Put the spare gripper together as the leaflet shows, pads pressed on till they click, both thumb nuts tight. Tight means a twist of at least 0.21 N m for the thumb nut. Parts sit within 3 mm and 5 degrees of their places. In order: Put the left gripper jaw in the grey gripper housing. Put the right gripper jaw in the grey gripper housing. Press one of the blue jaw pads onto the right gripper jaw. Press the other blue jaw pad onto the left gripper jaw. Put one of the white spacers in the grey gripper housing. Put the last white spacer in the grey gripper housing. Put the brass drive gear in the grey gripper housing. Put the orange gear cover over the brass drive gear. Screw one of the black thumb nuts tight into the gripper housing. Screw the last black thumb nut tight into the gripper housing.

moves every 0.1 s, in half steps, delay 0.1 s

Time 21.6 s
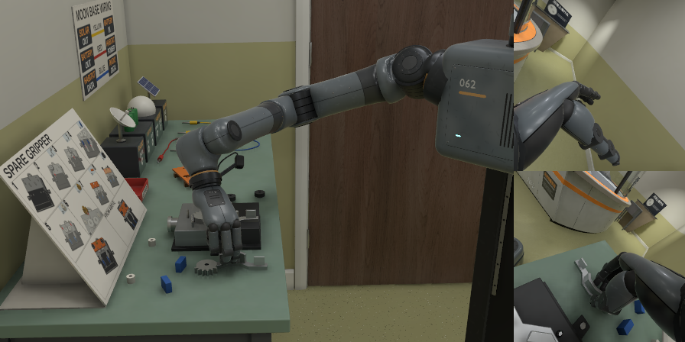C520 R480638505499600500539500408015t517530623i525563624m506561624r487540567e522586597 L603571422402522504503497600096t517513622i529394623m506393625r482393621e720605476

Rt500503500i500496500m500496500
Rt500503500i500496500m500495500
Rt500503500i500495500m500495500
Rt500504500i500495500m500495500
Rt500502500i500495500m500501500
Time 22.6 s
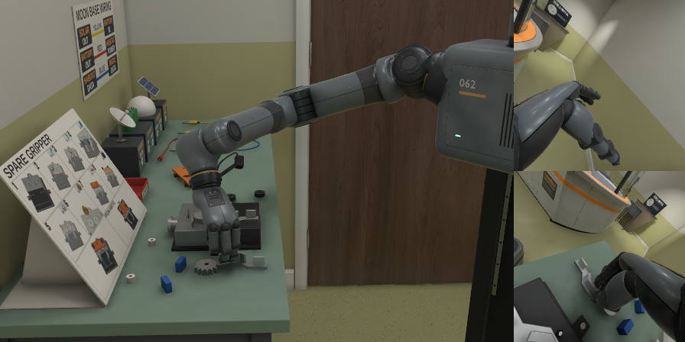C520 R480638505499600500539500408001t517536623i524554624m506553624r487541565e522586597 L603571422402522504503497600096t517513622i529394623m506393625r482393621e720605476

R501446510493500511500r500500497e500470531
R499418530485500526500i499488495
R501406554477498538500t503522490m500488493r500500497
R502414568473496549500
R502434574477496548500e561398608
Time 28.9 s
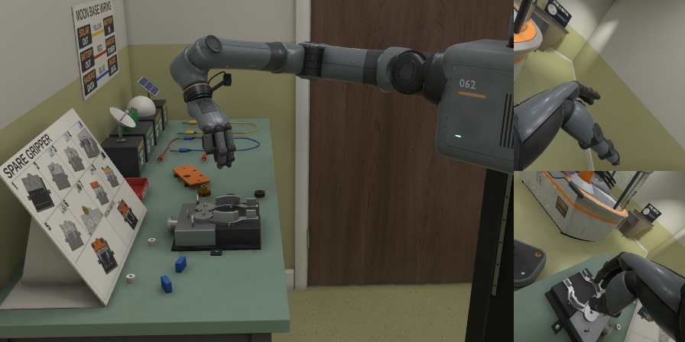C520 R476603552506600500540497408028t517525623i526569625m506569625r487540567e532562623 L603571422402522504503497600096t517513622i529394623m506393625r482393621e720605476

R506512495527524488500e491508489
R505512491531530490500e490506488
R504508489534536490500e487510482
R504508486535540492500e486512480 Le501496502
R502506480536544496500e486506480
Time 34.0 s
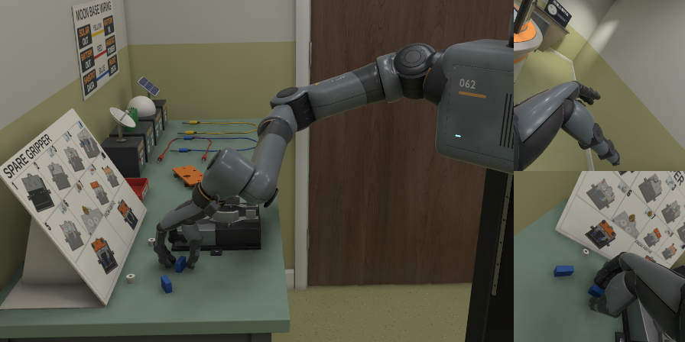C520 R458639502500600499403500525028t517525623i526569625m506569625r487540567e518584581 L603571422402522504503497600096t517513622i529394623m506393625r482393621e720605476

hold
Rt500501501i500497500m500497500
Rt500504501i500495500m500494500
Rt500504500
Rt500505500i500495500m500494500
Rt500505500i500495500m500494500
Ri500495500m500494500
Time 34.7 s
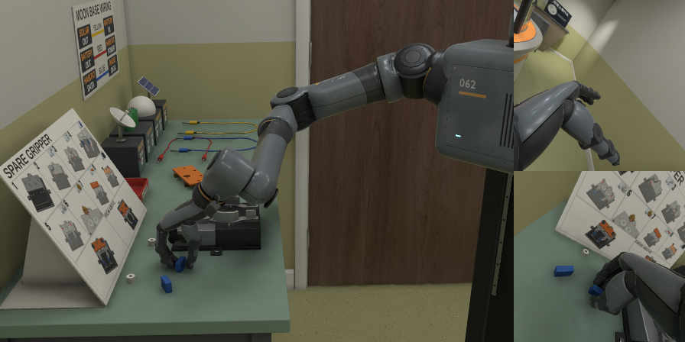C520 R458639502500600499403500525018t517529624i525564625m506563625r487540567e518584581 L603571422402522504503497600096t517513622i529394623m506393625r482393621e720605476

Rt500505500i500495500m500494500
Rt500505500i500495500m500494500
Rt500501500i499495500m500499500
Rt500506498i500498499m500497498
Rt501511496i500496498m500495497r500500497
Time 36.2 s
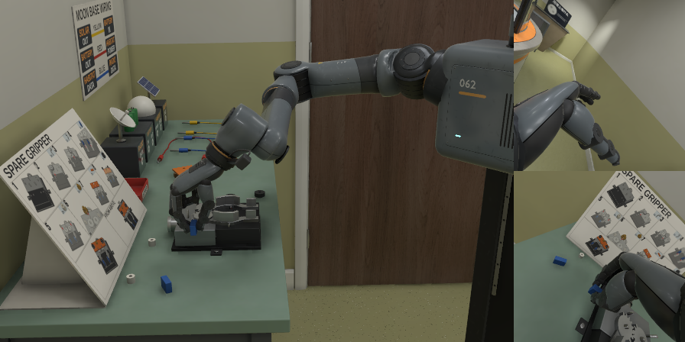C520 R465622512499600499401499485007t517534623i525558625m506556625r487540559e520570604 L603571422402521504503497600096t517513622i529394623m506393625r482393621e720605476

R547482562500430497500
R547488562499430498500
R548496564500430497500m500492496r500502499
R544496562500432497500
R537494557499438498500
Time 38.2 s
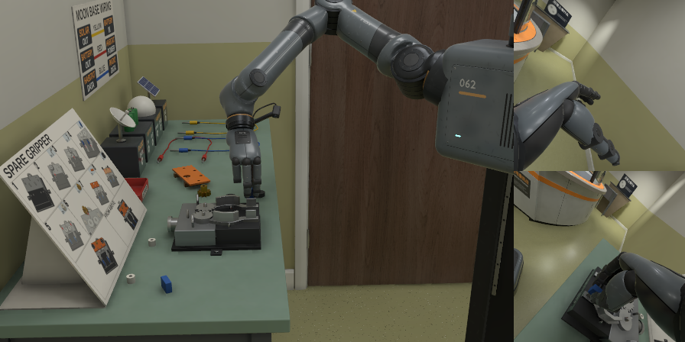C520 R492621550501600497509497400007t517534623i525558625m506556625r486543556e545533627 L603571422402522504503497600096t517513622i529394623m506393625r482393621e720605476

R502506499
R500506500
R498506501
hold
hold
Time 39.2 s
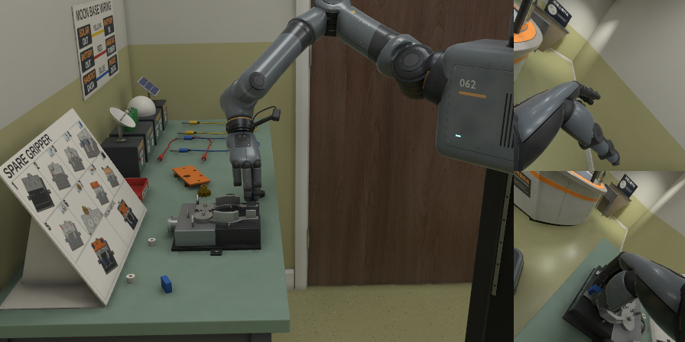C520 R492623550501600497509497400007t517534623i524558624m506556625r486543557e544534627 L603571422402521504503497600096t517513622i529394623m506393625r482393621e720605476

R500516497
R502516499
R502514499r500501499
R500514500
R500520500
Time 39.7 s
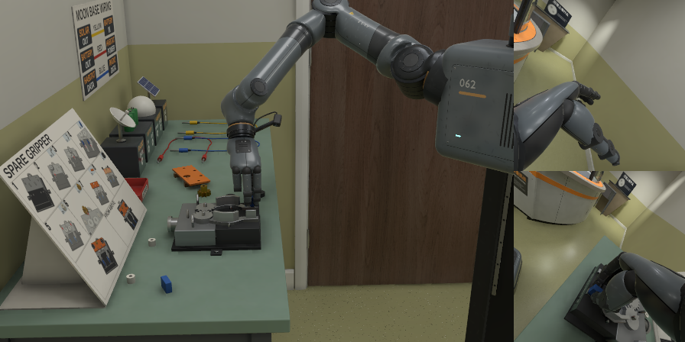C520 R493626549500600497507497400006t516535623i524557624m506556624r486543557e543535627 L604571422402521504503497600096t517513622i529394623m506393625r482393621e720605476

R500526500502500499500
hold
Rt505533485i499485494
R501514502
R501504502
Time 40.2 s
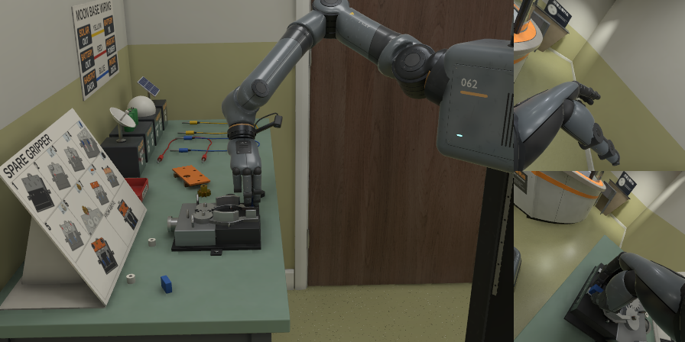C520 R492627549500600497507497400006t516534623i524557624m506556624r486543556e542535627 L604571422402521504503497600096t517513622i529394623m506393625r482393621e720605476

R501496502
R501490502
hold
R502494499
hold
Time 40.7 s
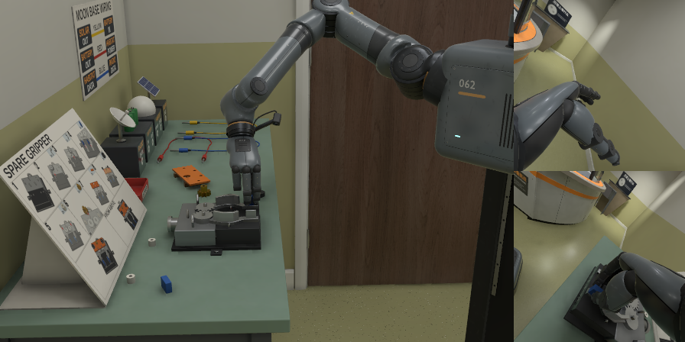C520 R492625549501600498507498400006t516535623i524557624m506556625r486543556e543534627 L603571422402522504503497600096t517513622i529394623m506393625r482393621e720605476

hold
R503502500
R503504500
R503504500
hold
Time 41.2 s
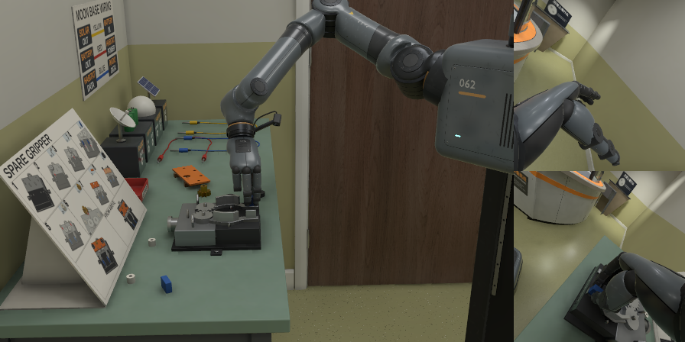C520 R492626549501600498507497400006t516535623i524558624m506556625r486543556e543535627 L603571422402522504503497600096t517513622i529394623m506393625r482393621e720605476

hold
hold
R500500500t502517494i499492497m500491496
Rt501500500i500499500m500499500
R501496502t500499500i500501500m500501500
R501492502t500499500i500502500m500502500
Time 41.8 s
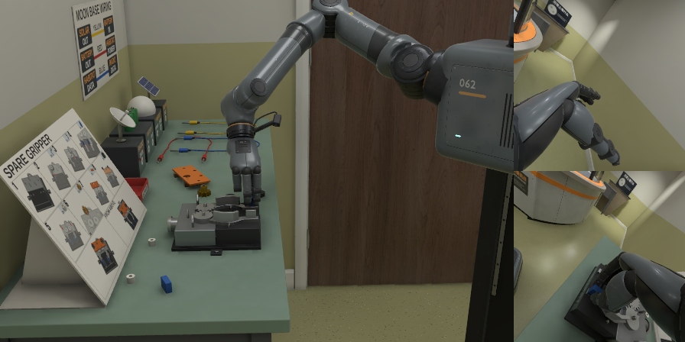C520 R492626549501600498507497400008t516533623i524558625m506557625r486543556e543535627 L603571422402522504503497600096t517513622i529394623m506393625r482393621e720605476

R502488499t500499500i500503500m500502500
R502478499t500499500i500503500m500503500
R500458500t500492500i501508500m500510500r500498504
R500438500i501508500r500497506
R500426500t501494500r500498507
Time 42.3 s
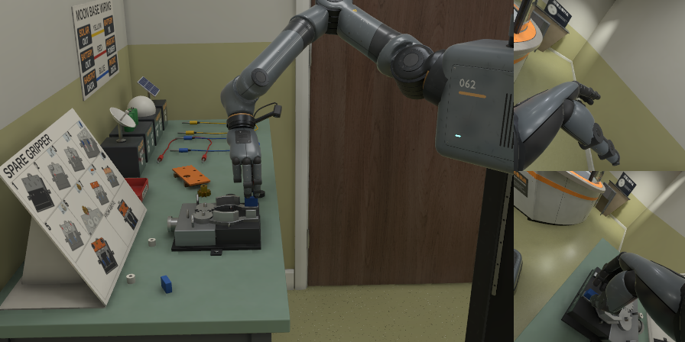C520 R493619549501600498507498400020t516528624i525564624m506564625r487542558e545533627 L603571422402522504503497600096t517513622i529394623m506393625r482393621e720605476

R497424500r500499506
R498436501r500500504
R500452500r500500503
R500474500
hold
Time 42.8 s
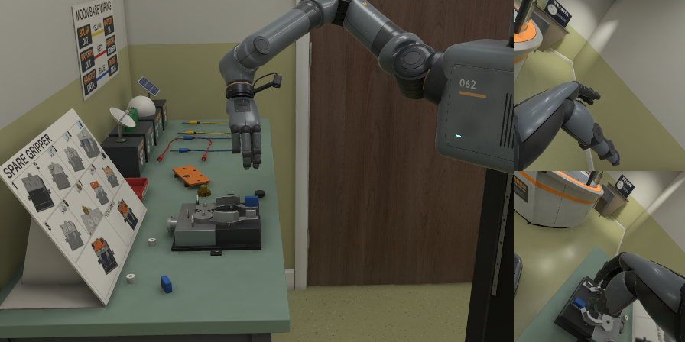C520 R493602549501600498507498400028t517524624i526569625m506569625r487540566e551527629 L603571422402521504503497600096t517513622i529394623m506393625r482393621e720605476

hold
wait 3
R499500498
R495502494503500500500
R491504486504498502500
R486506480507496502500
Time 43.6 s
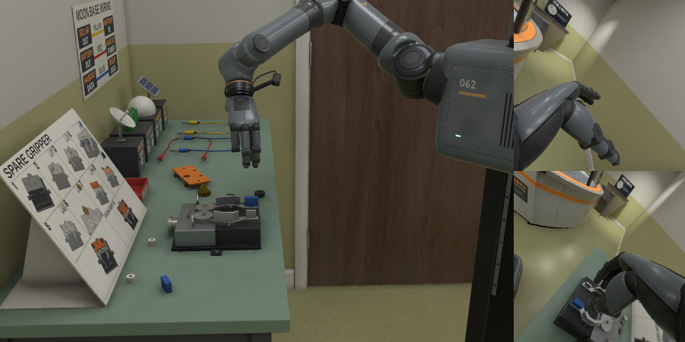C520 R492602549501600498508498400028t517524624i526569625m506569625r487540566e550528629 L603571422402521504503497600096t517513622i529394623m506393625r482393621e720605476

R481508474508494504500
R476508465509494505500
R473508458511496507500
R466506450511498507500
R463506440511500509500
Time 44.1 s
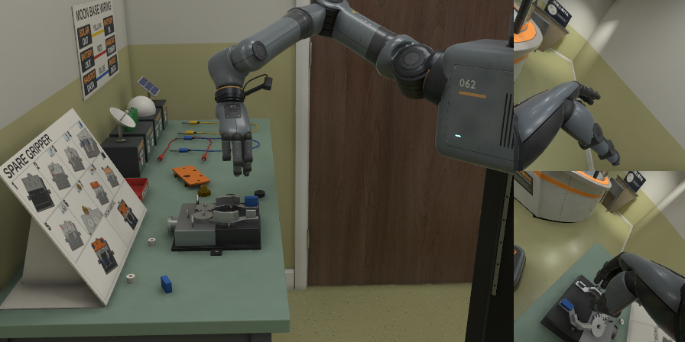C520 R487604541498600506512507401028t517524624i526569625m506569625r487540566e541536625 L603571422402522504503497600096t517513622i529394623m506393625r482393621e720605476

R459502432509504511500
R457500427506508513500e447564456
R456496422504512515500e452572452
R456494419503518516500e455574443
R455490418497526515500e462578438 Le500502500
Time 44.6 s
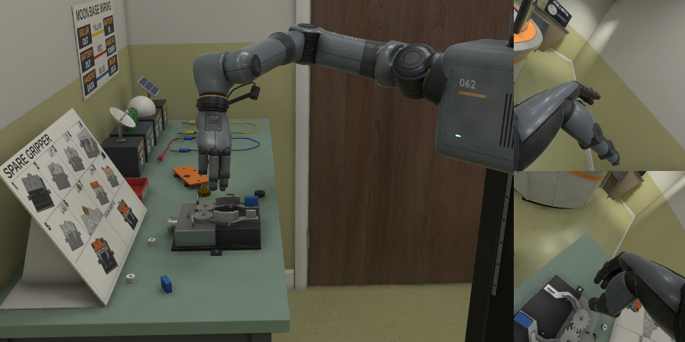C520 R475605523489598514506515401028t517524624i526569625m506569625r487540566e526553614 L603571422402522504503497600096t517513622i529394623m506393625r482393621e720605476

R458488418493532514500e471580438
R461490423492536512500e478582430
R464492429489540509500e487582428
R467494436487544506500e497582427
R472498445485546504500e503576429
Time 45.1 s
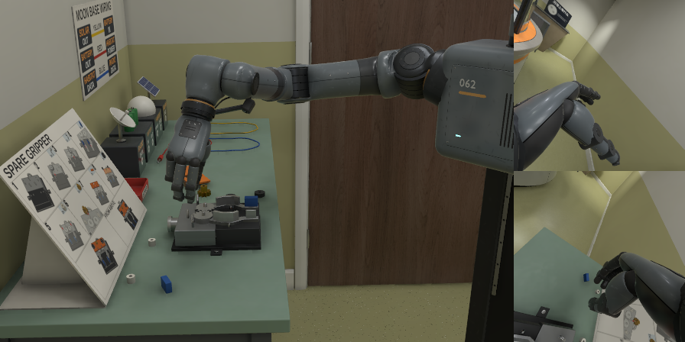C520 R464602502485598513474509404028t517524624i526569625m506569625r487540566e518574595 L603571422402522504503497600096t517513622i529394623m506393625r482393621e720605476

R477504454486548502500e510570431
R481510461486548499500e518566431
R487514469486546496500e521558435
R492518475489544496500e524550441
R495522481491542495500e525544445
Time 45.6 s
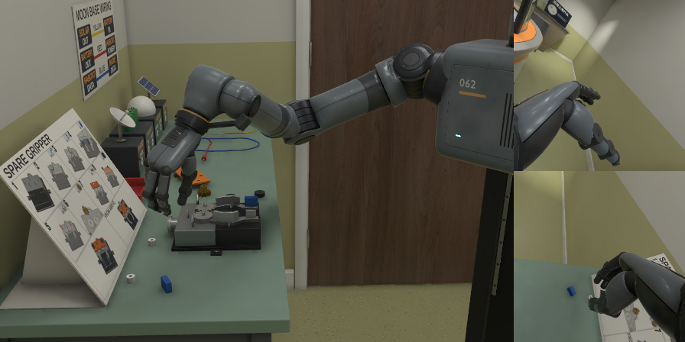C520 R458604490491599506436499424028t517524624i526569625m506569625r487540566e521592576 L603571422402522504503497600096t517513622i529394623m506393625r482393621e720605476

R498522486492536494500e524538451
R501520489495530494500e524530460
R504518492496526495500e520522468
R503514495497520497500e516516476
R503510497499512498500e511512485
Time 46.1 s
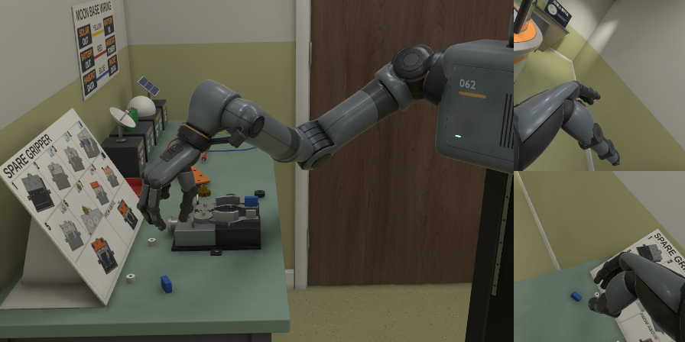C520 R458610486499600501414500448028t517524624i526569625m506569625r487540566e527602564 L603571422402522504503497600096t517513622i529394623m506393625r482393621e720605476

R502504499499506498500e506506492
hold
hold
R493520495
R485542492
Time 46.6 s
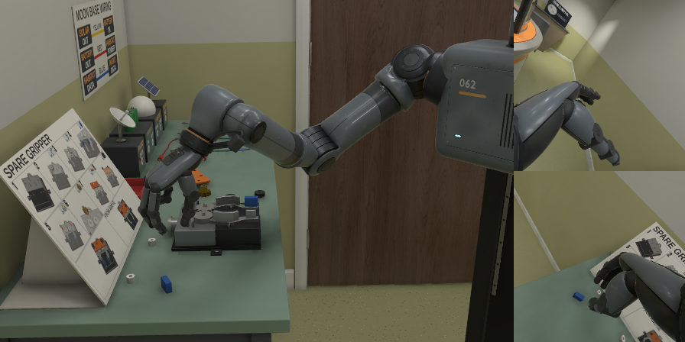C520 R458611486500600500411500454028t517524624i526569625m506569625r487540566e529603562 L603571422402522504503497600096t517513622i529394623m506393625r482393621e720605476

R480564488498502501500
R480572488
R485566492
R493550495
R499526498
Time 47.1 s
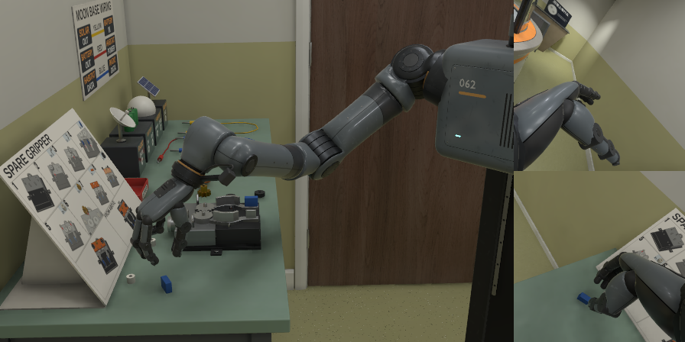C520 R454627483500600499411500454028t517524624i526569625m506569625r487540566e531606561 L603571422402522504503497600096t517513622i529394623m506393625r482393621e720605476

R501508502
hold
hold
R498510501
R498522501
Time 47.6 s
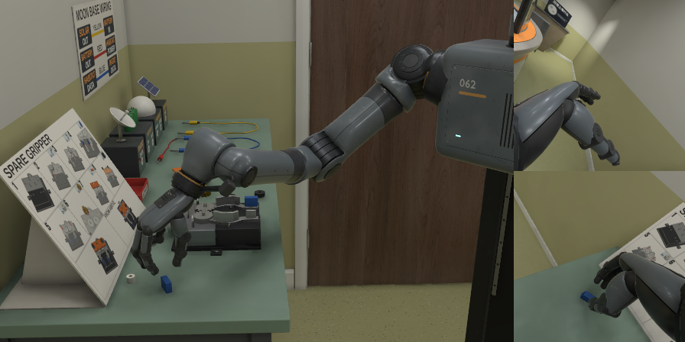C520 R454630483500600499411499454028t517524624i526569625m506569625r487540566e532607561 L603571422402522504503497600096t517513622i529394623m506393625r482393621e720605476

R498534501
R498538501
R500534500
R502526499
R501514502
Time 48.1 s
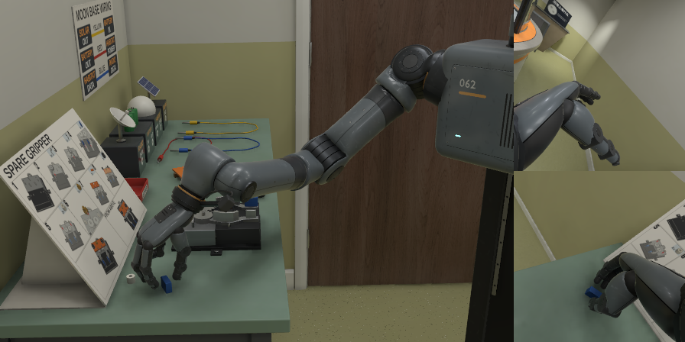C520 R453638483500600499411499454028t517524624i526569625m506569625r487540566e533609562 L603571422402522504503497600096t517513622i529394623m506393625r482393621e720605476

hold
hold
R500500500
Rt500503500i500498500m500496499
Rt500505500i500495500m500494499
Rt500505500
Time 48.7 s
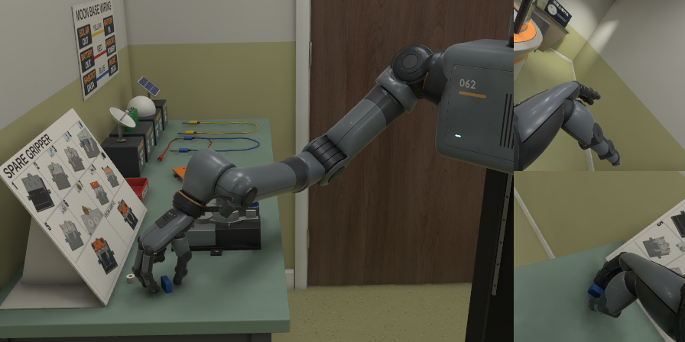C520 R454640483500600499411499454028t517524624i525569625m506568625r487540566e534610562 L603571422402522504503497600096t517513622i529394623m506393625r482393621e720605476

Rt500504500i500495500m500495500
Rt500504500i500495500m500496500
Rt500504500i500495500m500496500
Rt500504500i500495500m500495500
Rt500504500i500495500m500496500
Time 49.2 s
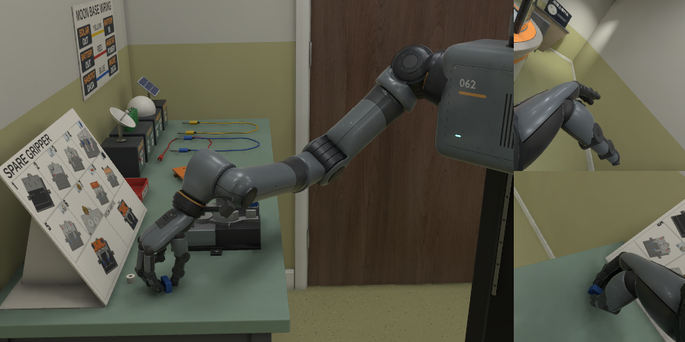C520 R454640483500600499411499454013t517531624i525561625m506560624r487540566e534610562 L603571422402522504503497600096t517513622i529394623m506393625r482393621e720605476

Rt500499500i500495500m500495500
Rt500504499i500498499m500499499
Rt501509497i500497498m500498498r500500498
Rt501515495i500496497m500497497r500500497
R500496500m500495498
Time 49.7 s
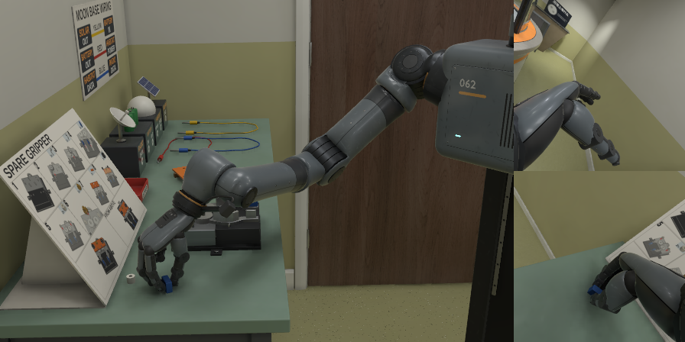C520 R454640483500600499411499454009t517532624i524558625m506557624r487540566e534610562 L603571422402522504503497600096t517513622i529394623m506393625r482393621e720605476

R500482500i499494498r500500497
R504462505500496500500t501511497m500494498r500500497
R520442527500484500500
R541432552500468500500m500494497r500500497
R557440575499454498500
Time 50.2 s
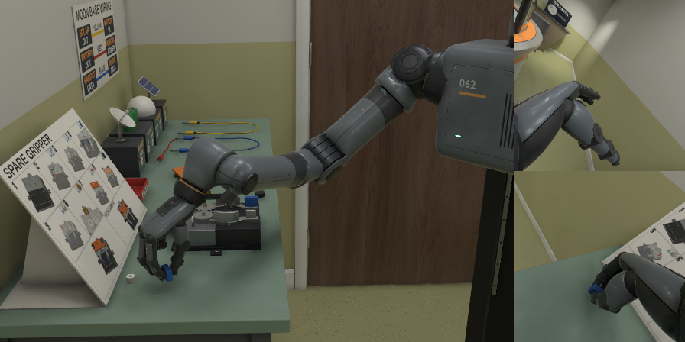C520 R455633485500600499413499450007t517534623i525558624m506557624r487541561e533609565 L603571421402522504503496600096t517513622i529394623m506393625r482393621e720605476

R567454587500446497500
R573464593500442497500r500501498
R574470595500440497500
R574476595500440497500
R574480595500440497500r500501498
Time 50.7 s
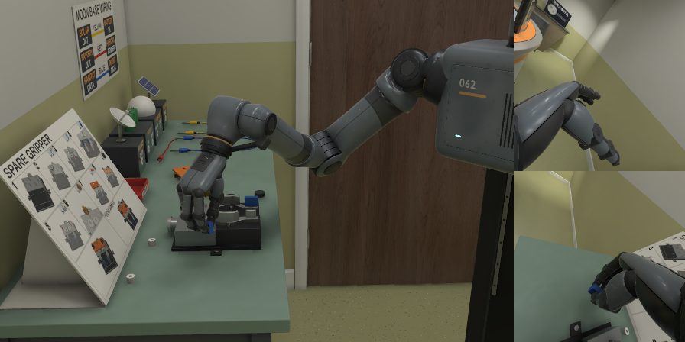C520 R473620508499600498447498415007t517534623i525558624m506557624r487541558e537614589 L603571422402521504503497600096t517513622i529394623m506393625r482393621e720605476

R573486593500442497500
R567494587500446497500
R551512567500458497500
R533524543500472497500
R515518521500486497500
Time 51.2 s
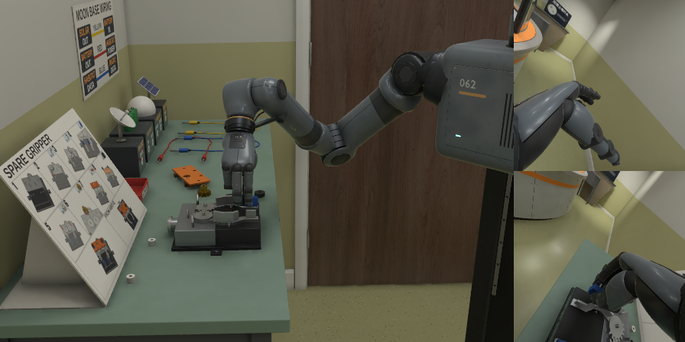C520 R491618531500600497492497400007t517534623i525558624m506557624r486542556e547615608 L603571422402521504503497600096t517513622i529394623m506393625r482393621e720605476

R504508507
hold
R500500500502500499500
R500500500502498499500
R500504503502492499500
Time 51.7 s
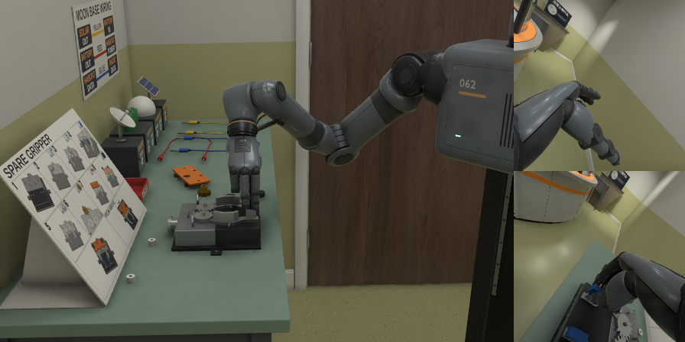C520 R493621533501600498499498400007t517534623i525558624m506557624r486542556e549615609 L603571422402522504503497600096t517513622i529394623m506393625r482393621e720605476

R500508503501488502500
R500508503501492502500
R501506502
R501506502
R500506500
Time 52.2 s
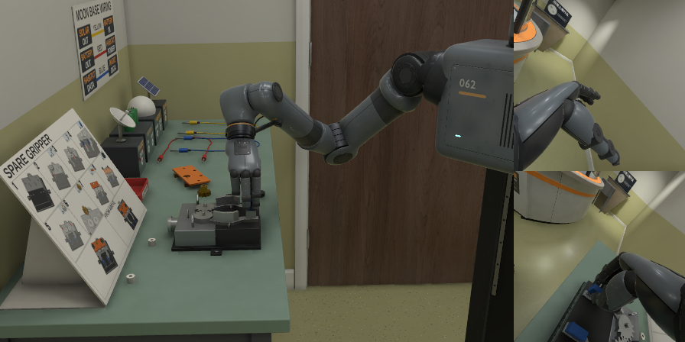C520 R493622534501600499505499400007t517534623i525558624m506557624r486542556e548614610 L603571422402522504503497600096t517513622i529394623m506393625r482393621e720605476

R500506500
R500508500
hold
hold
hold
